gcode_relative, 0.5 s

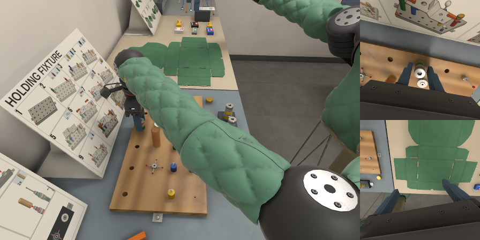R 528 -612 273, 0 0 -100, 0 -100 0, 110. L 807 -204 26, 0 0 -100, -27 -96 0, 37. Base. Camera 798 336 516, -17 -72 -67, -98 22 1

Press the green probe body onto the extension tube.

T1 G91 G1 X-0.3 Y0.1 Z0.2
T2 G91 G1 X-0.3 Y-0.2 Z-0.2 A0.1 B0.0 C0.0 S0.4
